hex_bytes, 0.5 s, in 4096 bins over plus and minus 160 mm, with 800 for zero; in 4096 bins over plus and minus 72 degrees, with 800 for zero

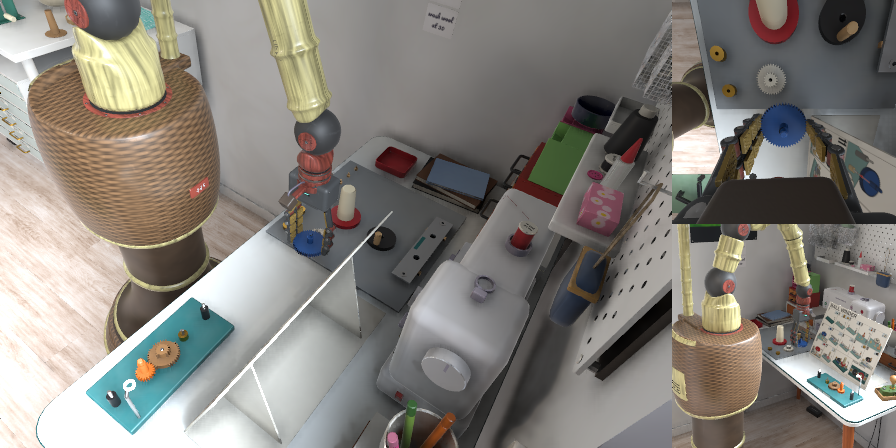R 3 705 649, 0 100 -1, 84 0 -54, 69. Base. Camera 1542, 6 71 70, 100 -8 0

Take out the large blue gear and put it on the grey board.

AEAB439958008008008B6800800800
